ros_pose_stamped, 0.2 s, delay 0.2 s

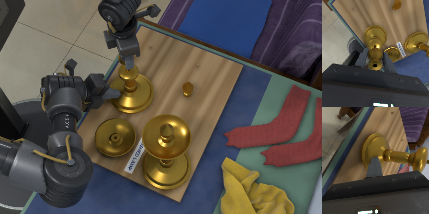R 400 72 829, 51 51 -70, 50 49 72, 0. L 437 105 991, 0 0 -100, 57 -82 0, 42. Camera 710 -479 1983, -13 42 -90, 96 28 -1
right_pose: {position: {x: 0.3999, y: 0.0720, z: 0.8289}, orientation: {x: 0.355, y: 0.849, z: 0.361, w: 0.149}}
right_gripper: {position: 0.0000}
left_pose: {position: {x: 0.4372, y: 0.1046, z: 0.9911}, orientation: {x: -0.954, y: -0.301, z: 0.002, w: 0.002}}
left_gripper: {position: 0.0415}

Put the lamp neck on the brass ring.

right_pose: {position: {x: 0.4001, y: 0.0721, z: 0.8238}, orientation: {x: 0.356, y: 0.852, z: 0.356, w: 0.147}}
left_pose: {position: {x: 0.4379, y: 0.1047, z: 0.9792}, orientation: {x: -0.954, y: -0.300, z: 0.002, w: 0.001}}
left_gripper: {position: 0.0316}
